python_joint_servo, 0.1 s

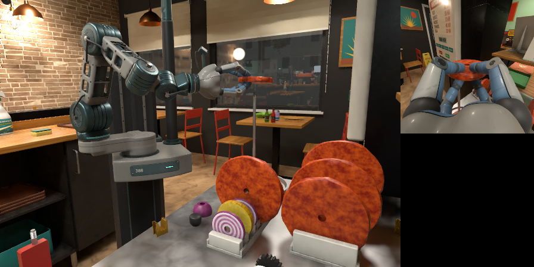R joints 76 -111 15 119 -63 -27 95, 327 326 389, 6 100 4, 73 -1 -68, 21, tips 0 -19 154, 19 0 155, 0 20 156, -21 0 156. Torso joints 568. Base. Camera 1122 -96 382, -93 31 -19, 32 95 -3
arm.servo_j([1.325, -1.930, 0.259, 2.084, -1.092, -0.479, 1.649])
arm.gripper.move(0.021)
arm.move_thumb(0.000, -0.019, 0.154)
arm.move_index(0.019, 0.000, 0.155)
arm.move_middle(0.000, 0.020, 0.156)
arm.move_ring(-0.021, 0.000, 0.156)
torso.move(0.568)
base.move(0.000, 0.000, 0.000)

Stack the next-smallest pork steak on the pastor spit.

arm.servo_j([1.318, -1.964, 0.271, 2.135, -1.114, -0.512, 1.627])
arm.gripper.move(0.006)
arm.move_thumb(0.000, 0.004, 0.141)
arm.move_index(-0.018, 0.001, 0.128)
arm.move_middle(-0.001, -0.021, 0.123)
arm.move_ring(0.019, 0.001, 0.126)
base.move(0.000, 0.000, 0.001)
